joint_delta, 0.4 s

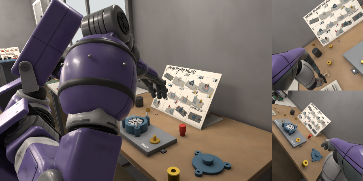R joints 150 86 -61 122 -66 101 -158, 331 -299 323, 0 -1 -100, 91 42 -1, 96, tips 16 -32 111, 21 125 112, 4 125 113, -13 126 109. L joints 142 89 -93 117 78 -74 34, 474 392 167, 1 0 -100, -100 -9 -1, 6, tips 15 -31 124, 16 -60 125, 7 -44 64, -10 -42 57. Torso joints 356. Base. Camera 104 -717 517, 44 85 -30, 87 -48 -7

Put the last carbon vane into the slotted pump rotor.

R490499511499500501501500t500500500i500500499m500501500 L571380417587462471710494t501487497i502513495m500499498r500499499
